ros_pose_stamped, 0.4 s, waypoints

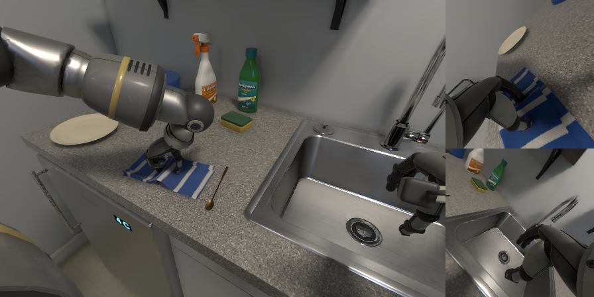R 539 -60 1062, 17 3 -98, 97 17 18, 51, tips 12 7 104, 20 71 105, 6 71 105, -8 34 55, -18 32 50. L 546 385 923, 0 0 -100, 23 -97 0, 38, tips 12 -12 104, 20 -63 105, 5 -63 105, -8 -34 56, -18 -32 50. Camera 255 45 1290, 70 42 -58, 52 -86 0
right_pose: {position: {x: 0.5394, y: -0.0596, z: 1.0617}, orientation: {x: 0.639, y: 0.764, z: 0.069, w: 0.055}}
right_gripper: {position: 0.0507}
right_thumb: {thumb_x: 0.0122, thumb_y: 0.0075, thumb_z: 0.1045}
right_index: {index_x: 0.0200, index_y: 0.0708, index_z: 0.1052}
right_middle: {middle_x: 0.0055, middle_y: 0.0708, middle_z: 0.1055}
right_ring: {ring_x: -0.0082, ring_y: 0.0342, ring_z: 0.0553}
right_little: {little_x: -0.0177, little_y: 0.0324, little_z: 0.0499}
left_pose: {position: {x: 0.5461, y: 0.3854, z: 0.9230}, orientation: {x: -0.993, y: -0.114, z: -0.001, w: 0.001}}
left_gripper: {position: 0.0379}
left_thumb: {thumb_x: 0.0121, thumb_y: -0.0125, thumb_z: 0.1045}
left_index: {index_x: 0.0198, index_y: -0.0630, index_z: 0.1053}
left_middle: {middle_x: 0.0053, middle_y: -0.0630, middle_z: 0.1048}
left_ring: {ring_x: -0.0082, ring_y: -0.0336, ring_z: 0.0558}
left_little: {little_x: -0.0176, little_y: -0.0324, little_z: 0.0496}

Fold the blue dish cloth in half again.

right_pose: {position: {x: 0.5397, y: -0.0599, z: 1.0611}, orientation: {x: 0.641, y: 0.762, z: 0.074, w: 0.056}}
right_gripper: {position: 0.0511}
right_thumb: {thumb_x: 0.0121, thumb_y: 0.0078, thumb_z: 0.1045}
right_index: {index_x: 0.0208, index_y: 0.0701, index_z: 0.1053}
right_middle: {middle_x: 0.0055, middle_y: 0.0702, middle_z: 0.1056}
right_little: {little_x: -0.0174, little_y: 0.0325, little_z: 0.0500}
left_pose: {position: {x: 0.5456, y: 0.3862, z: 0.9190}, orientation: {x: -0.993, y: -0.114, z: 0.000, w: 0.001}}
left_gripper: {position: 0.0253}
left_thumb: {thumb_x: 0.0130, thumb_y: -0.0190, thumb_z: 0.1045}
left_index: {index_x: 0.0198, index_y: -0.0554, index_z: 0.1053}
left_middle: {middle_x: 0.0053, middle_y: -0.0565, middle_z: 0.1048}
left_ring: {ring_x: -0.0084, ring_y: -0.0337, ring_z: 0.0550}
left_little: {little_x: -0.0174, little_y: -0.0324, little_z: 0.0496}
